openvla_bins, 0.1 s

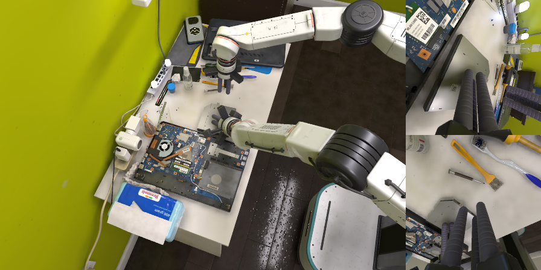R 86 -183 1188, 2 51 86, 29 -82 49, 22. L 50 -61 1175, -38 -24 89, -41 -82 -39, 10. Camera 1805, -5 -44 -90

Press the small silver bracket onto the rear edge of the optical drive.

131 123 122 128 129 127 137 125 127 129 128 128 128 21
